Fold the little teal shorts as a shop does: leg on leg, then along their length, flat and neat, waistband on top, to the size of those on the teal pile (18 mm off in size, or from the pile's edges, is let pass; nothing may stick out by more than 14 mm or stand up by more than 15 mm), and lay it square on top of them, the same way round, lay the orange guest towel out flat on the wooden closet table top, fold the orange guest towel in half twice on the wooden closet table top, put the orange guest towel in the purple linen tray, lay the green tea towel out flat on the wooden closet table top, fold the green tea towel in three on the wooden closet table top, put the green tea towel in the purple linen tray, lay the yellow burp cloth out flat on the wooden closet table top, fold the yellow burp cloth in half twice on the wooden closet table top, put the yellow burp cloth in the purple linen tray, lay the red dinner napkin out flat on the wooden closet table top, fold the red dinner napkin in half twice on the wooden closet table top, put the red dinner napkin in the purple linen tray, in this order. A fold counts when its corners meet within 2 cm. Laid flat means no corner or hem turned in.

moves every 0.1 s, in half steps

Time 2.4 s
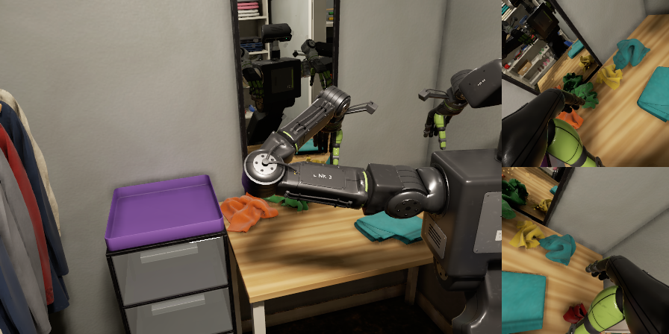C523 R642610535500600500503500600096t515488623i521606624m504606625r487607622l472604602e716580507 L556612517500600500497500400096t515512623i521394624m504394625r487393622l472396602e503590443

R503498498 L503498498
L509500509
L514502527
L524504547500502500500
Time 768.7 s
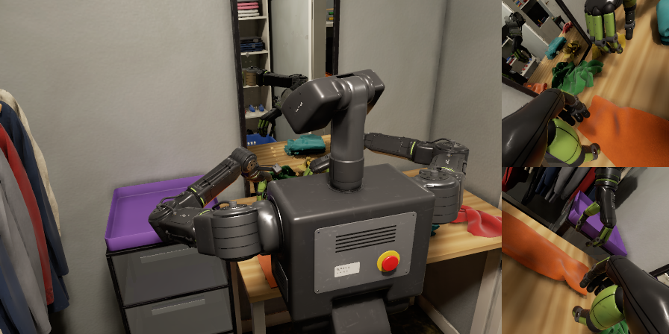C523 R550657551483598508402483498032t515523624i521570625m504571625r487571622l473573609e636612499 L503658537500600503455502411044t515482625i521424625m504423626r487423622l473421609e438630464

R473504497504502499500t500495500i500505500m500505500r500505500l500505500 L498494422494530499500e464500467
R472502498504502499500 L500494428497530500500
R472502498506502501500 L502496434497528500500
R472502498506502501500 L502500439497528500500
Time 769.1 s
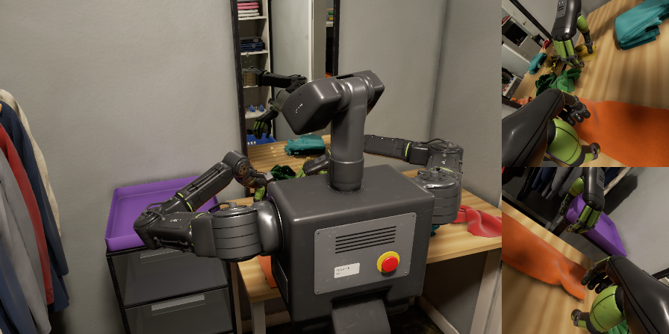C523 R544658551483598511401483499041t515519624i521575625m504575625r487576622l473578609e633612500 L503657522500600501437501422042t515482624i521425626m504424626r487423622l473422609e431631457

R471504501506502498500e479492513 L504504440498526501500
R470506502506500498500 L507504442500526500500
R468508504506500498500 L510506443499526498500
R466508505507502500500 L511510445499526498500
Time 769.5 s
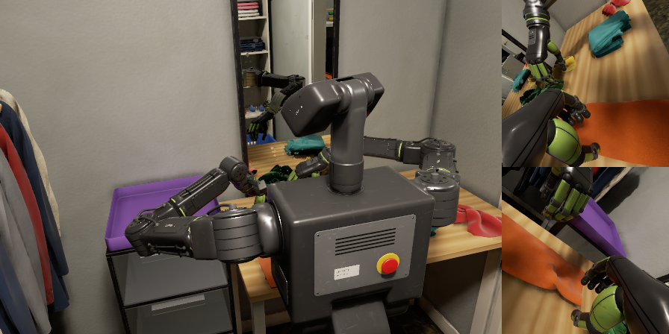C523 R537659552484598515401484499042t515519624i521575625m504576625r487576622l473578609e629612503 L505659510500600501423501436042t515482624i521425626m504424626r487423622l473422609e427632452

R466510508507502500500 L513516443498526501500
R466510508506502498500 L513518443498526501500e490502480
R465510506506500498500 L513520443500526500500
R463508507507500500500 L513520443500526500500
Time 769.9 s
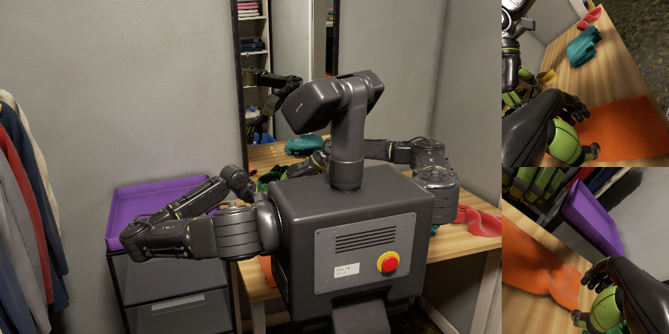C523 R529662554485597520401485499042t515519624i521575625m504576625r487576622l473578609e621612506 L508663496500600501411500455042t515482624i521425626m504424626r487424622l473422609e425634446

R465512506506502498500 L513522446500526500500
R472506506506502498500 L511518457500522500500
R481502504 L508514470499516498500
R491500501503500500500 L504506482
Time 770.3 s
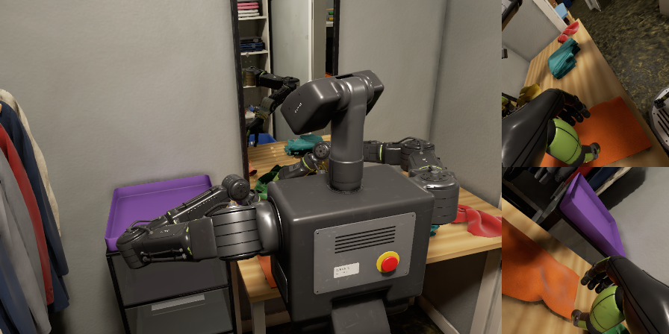C523 R523664556487596523401486500042t515519624i521575625m504576625r487576622l473578609e617612507 L509667489500600500405500468042t515482624i521425626m504424626r487424622l473422609e424635444

R496498498 L502500493500502500500
hold
hold
hold
R502498499
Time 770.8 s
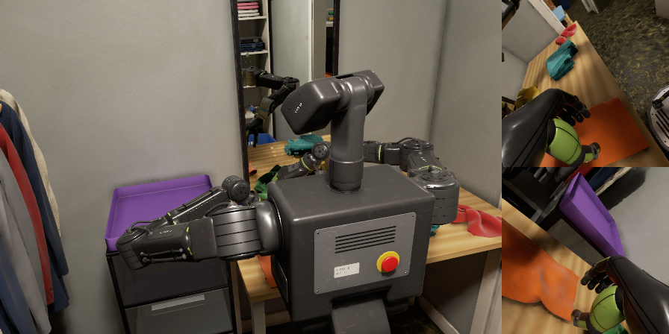C523 R523664556486596524401486499042t515519624i521575625m504576625r487576622l473578609e617612507 L510667488500600500405500468042t515482624i521425626m504424626r487424622l473422609e424635444

R504498499 L502500499
hold
hold
hold
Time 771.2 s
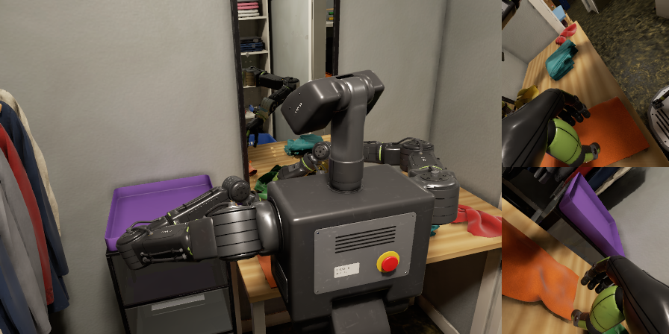C523 R523664556486596524401486499042t515519624i521575625m504576625r487576622l473578609e617612507 L510667488500600500405500468042t515482624i521425626m504424626r487424622l473422609e424635444

R484500502502500499500 L500504493
R466506508505498496500 L497512485500502500500
R448514513506496495500 L491520477
R437522516508496494500t500499500 L490524473500502497500
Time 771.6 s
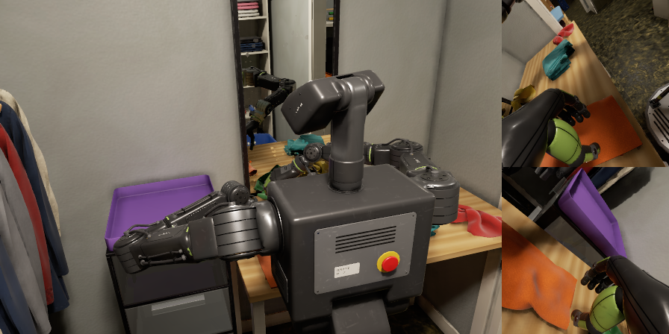C523 R515667559488596526401489497042t515519624i521575625m504576625r487576622l473578609e610613509 L509671485501600500405501469042t515482624i521425626m504424626r487424622l473422609e423636441

R436524517510496493500 L490526470500504497500
R440524516510496493500 L490524470500504497500
R447524516508496494500 L493524473
R454524511509496496500i500501500r500501500e434508498 L495524479502502499500
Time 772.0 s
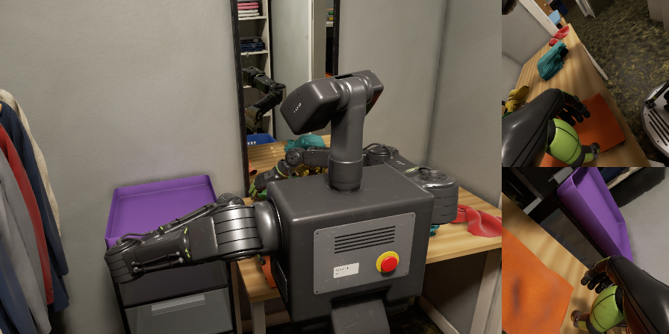C523 R502672563492595532400494494042t514518624i521575625m504576625r487576622l473578609e593616510 L507677479503600500404503471042t515482624i521425626m504424626r487424622l473422609e420637434

R460524510511496495500 L497524482502504499500
R467524509510496493500 L497524482500504497500
R475526506508496494500 L498524484500504497500
R482526503509496496500m500501500l500501500 L499522488
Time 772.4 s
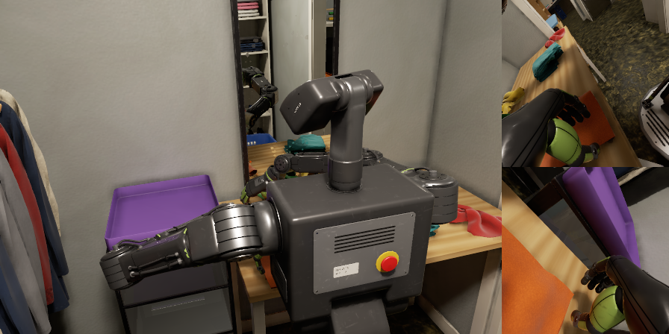C523 R495678565495593538400499490043t514518624i521576625m504576625r487577622l473578609e582618508 L506682476504600501403504474042t515482624i521425626m504424626r487424622l473422609e419638429

R490528500508498497500 L501522494502502499500
R496530498505498496500 L503524498
R500532497 L502526499
R503534498 L502526499
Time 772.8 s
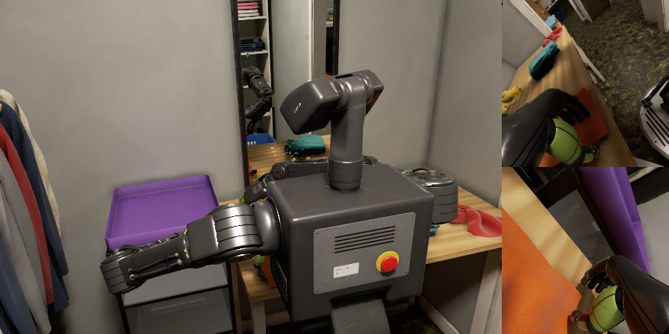C523 R494685565497592540401502489043t514518624i521576625m504577625r487577622l473579609e578622507 L505688476505600502403505475042t515482624i521425626m504424626r487424622l473422609e419640427

R503532498 L502524499
R502526496 L502520499
R503516498 L502512499500500500500
R503508498 L500506497
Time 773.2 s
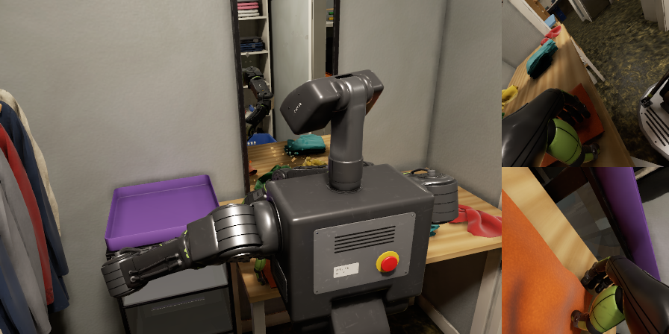C523 R494691565497591540401502489043t514518624i521576625m504577625r487577622l473579609e576626506 L506691476505600502403506475042t515482624i521425626m504424625r487424622l473422609e420641426

R502500499 L500504497
Rt501499501
hold
Rt501500500r500497500l500496500 Lt500499500i500502499r500504500l500504500
Rt501506499i500497500m500498500r500494500l500494500 Lt500495499i500504499m500501500r500507500l500506500
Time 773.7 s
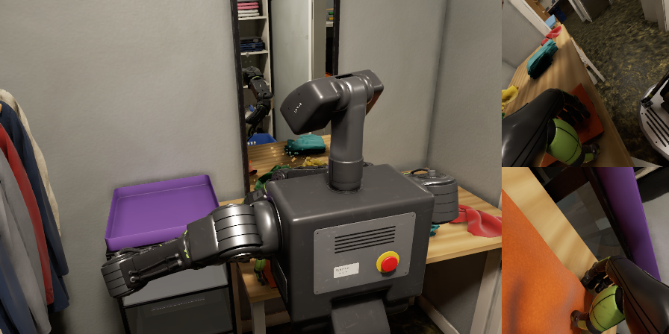C523 R494691565497591540401502489044t515518625i521576625m504577625r487576622l473578609e576626505 L506691476506600502403506475042t515482624i521425626m504424625r487424622l473423609e420641426

Rt501511498i500494499m500497499 Lt499500500i500501500m500499500r500502500l500502500
Rt501512498i500494499m500497499 Lt500496500i500502500m500501500r500504500l500503500
R503498498t501512498i500494499m500496499r500498500l500498500 L500502497t500499500m500504500r500500499l500499500
Rt501511498i500494499m500496500r500497500l500497500 L503502498t501494499i500503499m500501500r500503500l500502500
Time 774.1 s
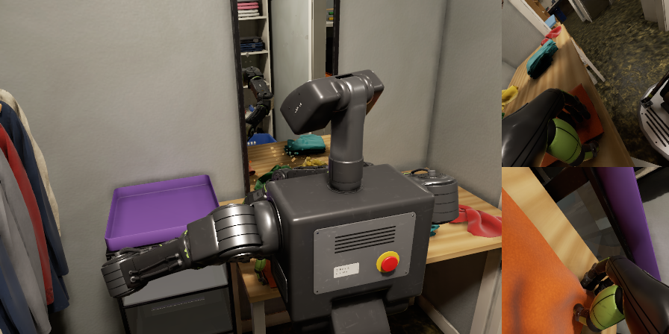C523 R494691565497591540401502489027t515529623i521570624m504573624r487570622l473573609e576626505 L506692476506600502403506475037t515478624i521428625m504425625r487429622l473427609e420642426

R506498498t501509498i500494499m500495500l500497500 Lt500497500i500504500m500503501
R507498500t501508498i500494499m500496500r500497500l500497500 L504502499m500504501
R509500499t501506499i500495500m500496500r500496500l500496500 L507502500t500498501i500503501r500504500l500504500
R509500499t500505499i500496500m500496500 L507504500t500497500i500503500m500504500r500503500
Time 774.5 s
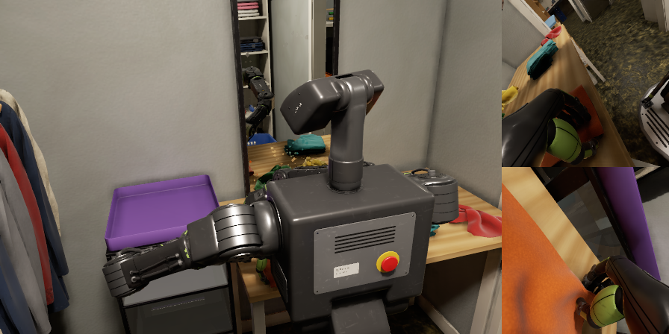C523 R495691565497591540401502489012t516538621i521564624m504567624r487566622l473568610e578626506 L507691476506600502403506475028t515475624i521432625m504430625r487433622l473430609e420642427

R510498500t500505499i500496500m500496500r500496500l500496500 L507504500t500496500i500505500m500504500r500504500l500505500
R510498500t501505499i500495499m500496500r500497500l500497500 L509504499t500496500m500504501
R512498499t501506499i500494499r500497500l500497500 L509504499t500496500i500504500m500503501r500504500l500504500
R512500499m500497499r500497500l500497500 L509504499t500496500i500503500m500503501l500503500
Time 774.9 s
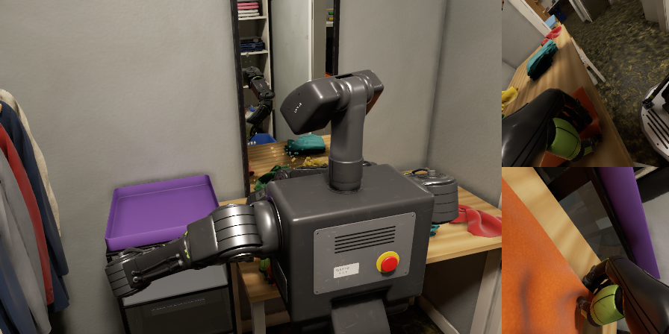C523 R497691565497591540401501489008t516540621i521562624m504564625r487562622l473564610e579626506 L508692477506600502403506475019t516470624i521437625m504435624r487437621l473434609e421643428

R510500500t501506498i500494499m500497499l500497500 L509504499t499496500i500504500m500503501r500505500l500504500
R510500500t501507498i500493498m500496499r500497500 L509504499t499496500m500503501r500503500l500504500
R510500500l500498500 Lt500496500i500503500m500503501r500504500l500504500
R509500499i500493498 L506504498t500495500i500503501m500503501l500504500
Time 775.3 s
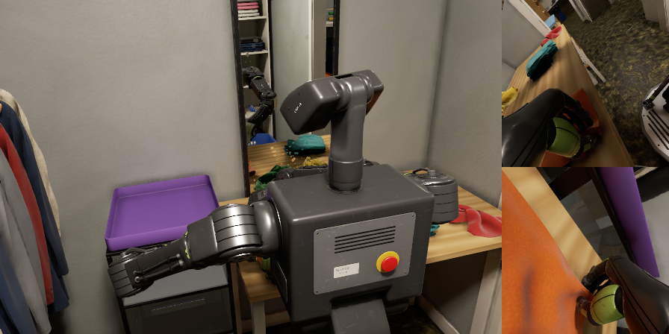C523 R498691565497591540401501489007t516540622i521562624m504562624r487559622l473561610e581626506 L509692477505600502403506475010t515466624i521442625m504440624r487442621l473439609e422644429

Rt501508497i500492498m500497499 L506504498m500503501
R504500499r500499500l500499500 Lt500498500i500499500m500500501r500502500l500503500
Lt501486496i500506498m500502500r500504501l500505500
L500506497t503476490i499511495m500504498r500504501
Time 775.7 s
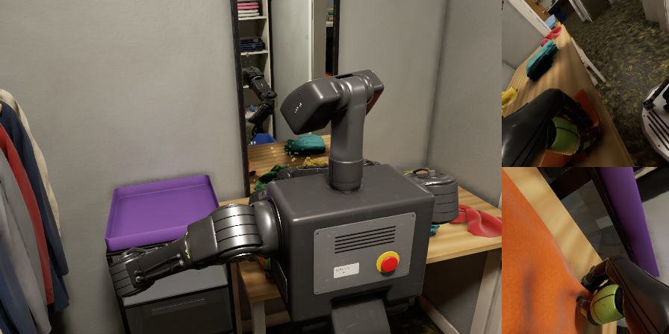C523 R499691565497591540401501489007t516540622i521562625m504562624r487559622l473560610e581626506 L510691477505600502403506475004t515463625i521444625m504443624r487445621l473443609e422644430

Rm500497499 Lt503473488i499514495m500506498
Lt504468483i499517492m500507497
Ri499492498 Lt505468483i499518492
R504500499 L500504497t504468483m501507497r500501499l500501500
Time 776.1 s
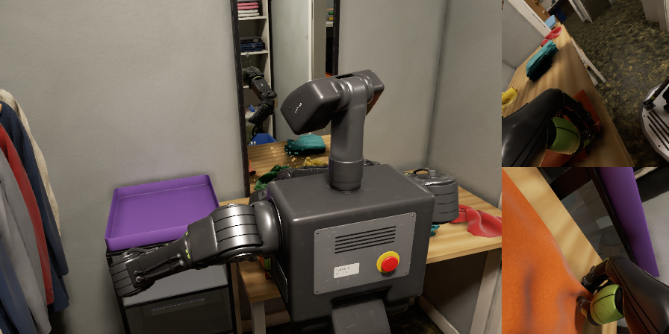C523 R499691565497591540401501489007t516540622i521561625m504562624r487559622l473560609e581626506 L510692477506600502403506475000t516460624i525445625m504444624r487447622l473446609e422644430

R504498499m501496499r500499500 L500502497
R506494498t501509497l500499500 L502496499i493516493r500501500
R506488498 L504490499r500501500
R509480499r500499499e509482506 L506482498m500508497
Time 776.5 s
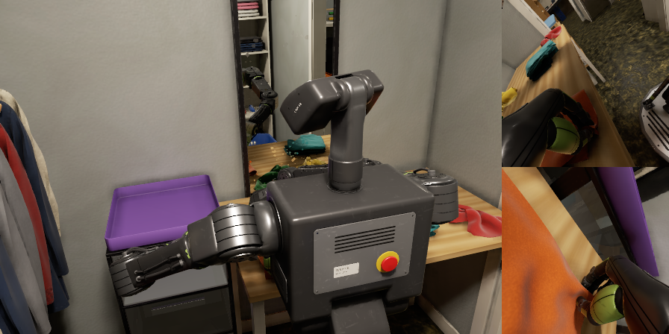C523 R500690565497592540401502489007t516539622i521561625m504561625r487558622l473559609e582626507 L510691477505600502403505475000t511458622i519445625m504444624r487448622l473447609e423644430

R509472499t501510497i500492498r500498499 L509476499i500519492r500501500
R508468497 L509470499t509470485
R509466499m500496499l500499500 L509466499l499501500
R509470499i499491497 L510468500i495514493m501510496r500502500
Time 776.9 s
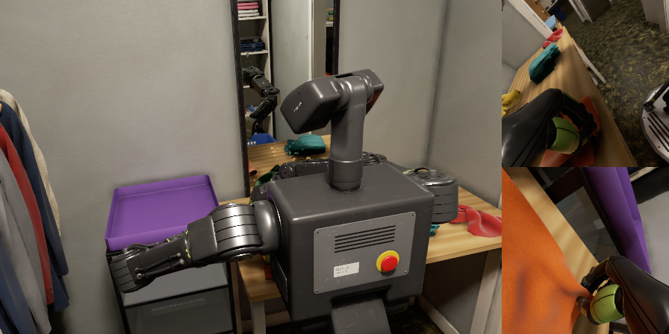C523 R501684565497591540401502489006t516540622i521561625m504561625r487557621l473559609e585621508 L512685477505600501403505475000t512456622i526451624m504442625r487449622l473447609e423643432

R507476500t501511496r500499500 L510476500i494512494
R504486499 L504488499i493511494
Rt501511496m500496498
hold
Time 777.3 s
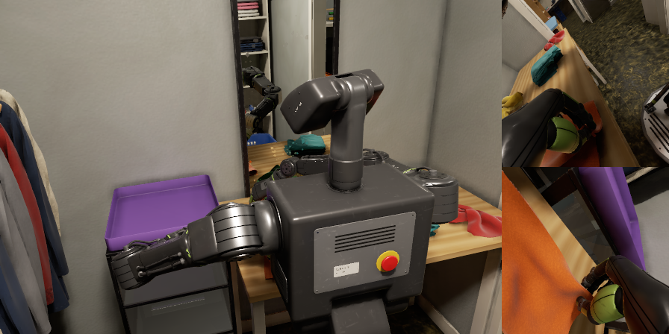C523 R502681566497591540401502489006t516540622i520561625m504561625r487556622l473558609e587620509 L513682477505600501403505475000t510455622i522450624m504442625r487450622l472448609e423642434

L502498499t509472485i497514493
R503496498
hold
hold
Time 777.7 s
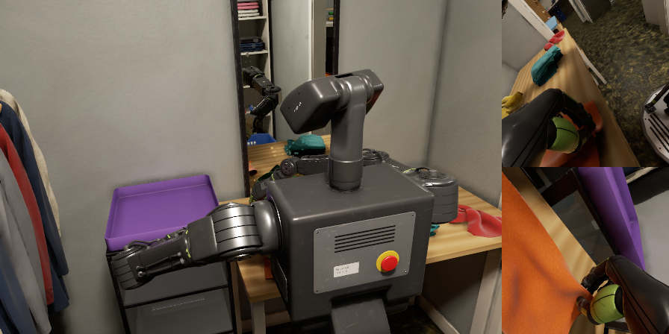C523 R502681566497591540401502489006t516540622i520561625m504560625r487556622l473558609e587620509 L513682477505600501403505475000t510455622i524450624m505441626r487450622l472448609e423642434

hold
R506494498 L507494500
R510490500 L513488501
R517482503497498500500 L520482503
R521476505496498501500 L524476505500502500500
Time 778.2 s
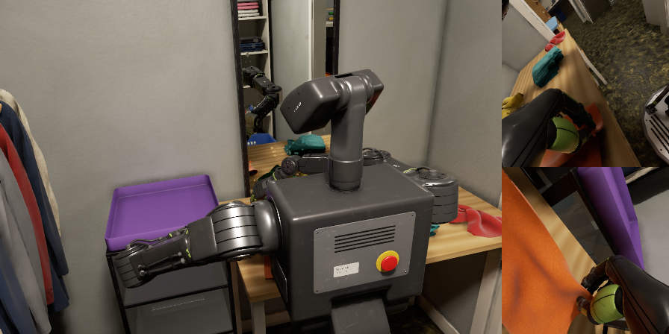C523 R503679566497592540401502488006t516540622i520561625m504560625r487556622l473558609e588619509 L515680478505600501403505475000t510455622i524450624m505441626r487450622l472448609e424643436

R524474505496498501500 L526474506
R522474503496498501500 L526474506
R524474502494500499500 L525474504
R524474502494500499500 L524474502
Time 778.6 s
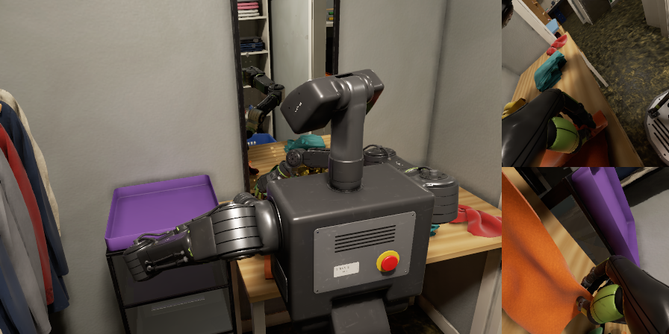C523 R508675567497593536401501487006t516540622i520561625m504560625r487556622l473558609e592617510 L520675479505600501403505476000t510455622i524450624m505441626r487450622l472448609e428643443

R524474502494498502500 L524474502500502500500
R521476502496498501500 L525474504m500512495
R522476503496498501500 L528474504
R521476502496498501500 L527474503
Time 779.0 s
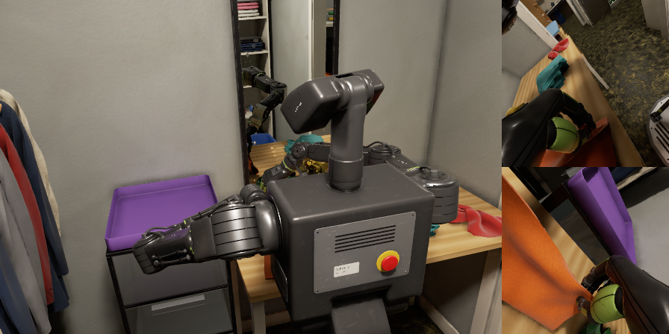C523 R512670568495594533401500486006t516540622i520561625m504560625r487556622l473558609e595615510 L525670480505600501403505477000t510456622i524450624m504441626r487450622l472448609e432643449

R518480501 L521480502
R511486502497500500500 L514486502
R507492500 L507492500
hold
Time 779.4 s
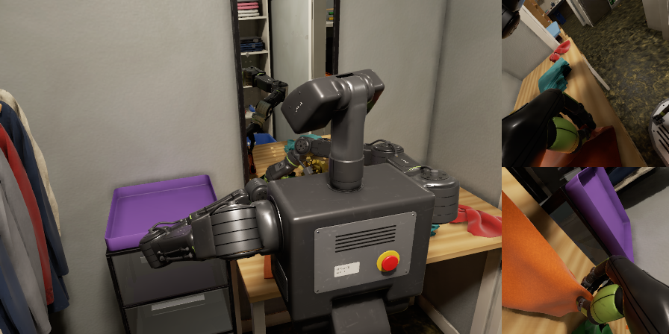C523 R515667569495595530401500485006t516540622i520561625m504560625r487556622l473558609e596614510 L528667481505600501403505477000t510456622i524450624m504441626r487450622l472448609e434642453

hold
hold
hold
hold
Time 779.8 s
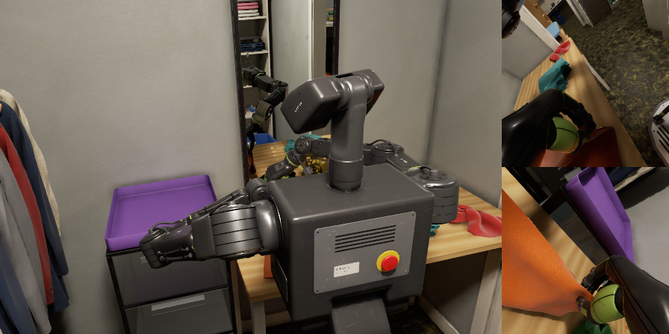C523 R515667569496595531401500485006t516540622i520561625m504560625r487556622l473558609e596614510 L528667481505600501403505477000t510456622i524450624m504441626r487450622l472448609e434642453

hold
hold
hold
hold
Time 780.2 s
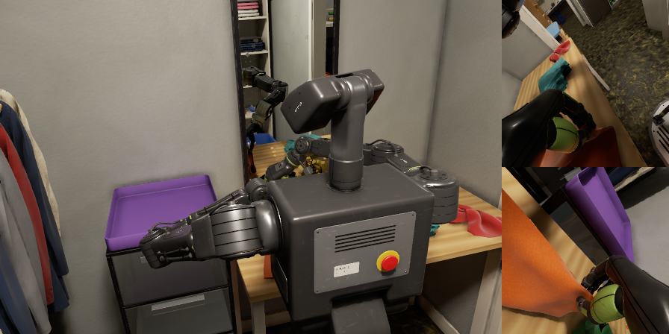C523 R515667569496595531401500486006t516540622i520561625m504560625r487556622l473558609e596614510 L528667481505600501403505477000t510456622i524450624m504441626r487450622l472448609e434642453

hold
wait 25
R503494498 L507498500
R504492499498500501500 L516496501501500502500
R507490500496502501500 L525496504500500503500
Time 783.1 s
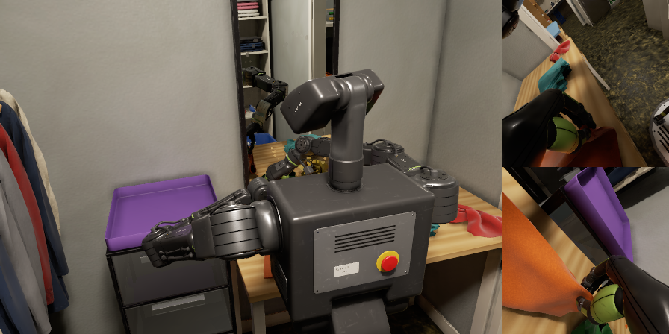C523 R516666569495595530401500486006t516540622i520561625m504560625r487556622l473558609e596614510 L530667482504600501403505477000t510456622i524450624m504441626r487450622l472448609e436642454

R509488499494502499500 L531496505500500503500
R510486497496502498500 L534496505500500503500
R510488497497502500500e501490502 L532496506501500504500
R510490497496502501500e501490502 L531496505
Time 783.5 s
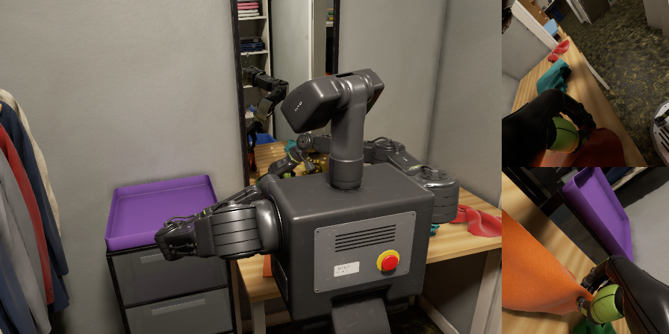C523 R518664569497596527401500487006t516540622i520561625m504560625r487556622l473558609e597613510 L537666483502600501403502477000t510456622i524450624m504441626r487450622l472448609e442643460

R509490499494502499500 L531498505500500503500
R508494497494502499500 L531500505498500504500
R508496497497502500500 L532500506499502506500
R512498499497502500500 L532508506499502506500
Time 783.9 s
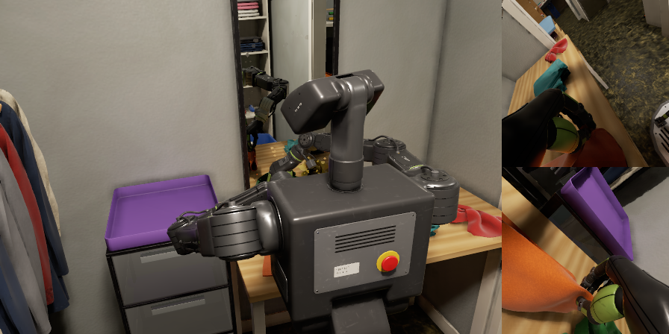C523 R520664569497597524401500489006t516540622i520561625m504560625r487556622l473558609e597611510 L543667485499600500403499477000t510456622i524450624m504441626r487450622l472448609e450643466

R512498499 L531514505499500506500
R510498497497500500500 L532522504500500507500
R509498496 L532528504500502507500
R509496496 L531530505499502506500
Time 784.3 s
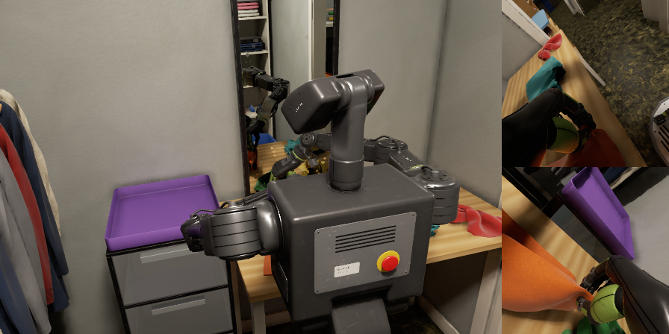C523 R522664569498598522401500489006t516540622i520561625m504560625r487556622l473558609e599612510 L550672486493600499403493478000t510456622i524450624m504441626r487450622l472448609e458644470

R508496497498500501500 L530528503499500506500
R506498498497500500500 L528528502499500506500
R505498496 L527526503499500506500
R505498496 L525528504499500506500
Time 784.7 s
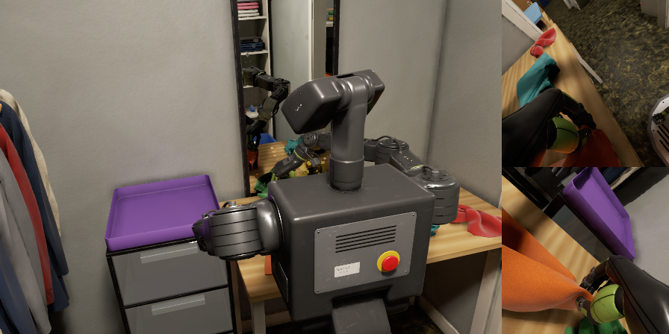C523 R523664568498598521401500489006t516540622i520561625m504560625r487556622l473558609e599612510 L556679488489599498403489478000t510456622i524450624m504441626r487450622l472448609e465646472

R506496498 L525528504499500506500
L525530504
R502498496 L525528504500500503500
R502498496 L521526502501500504500
